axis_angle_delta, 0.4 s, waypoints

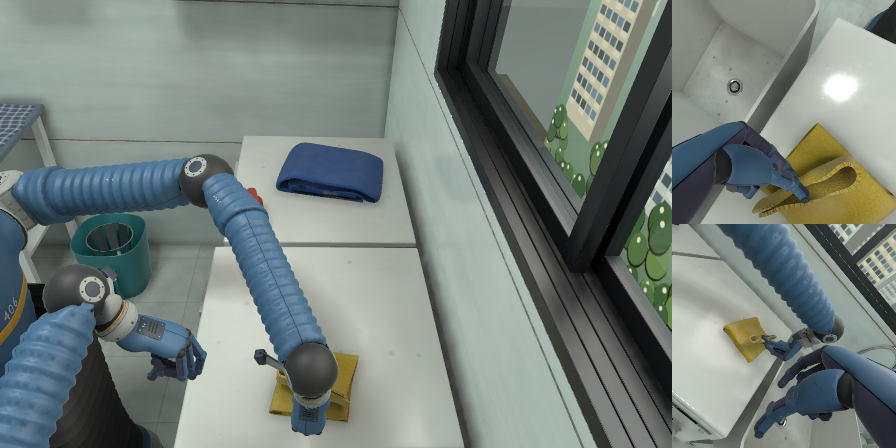R 523 -242 211, 0 0 -100, 100 0 0, 31, tips 16 8 144, 15 74 142, 6 34 79, -9 31 70. L 763 -183 51, 14 73 -67, 12 66 74, 3, tips 16 -20 145, 16 -38 140, 6 -37 69, -9 -35 59. Camera 749 -802 996, 6 78 -63, 100 -4 4

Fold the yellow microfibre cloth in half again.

right position: 0.0 0.0 0.0; gripper: 3.0; thumb: -0.2 0.0 0.0; middle: 0.0 0.0 0.1; ring: 0.0 0.0 0.0
left position: -0.2 -1.2 0.0; rotation: 0.72 -0.69 -0.03 0.1; gripper: 2.5; thumb: -0.1 0.6 -0.1; index: -0.1 -3.3 0.2; middle: 0.0 0.2 0.7; ring: 0.0 0.3 1.1
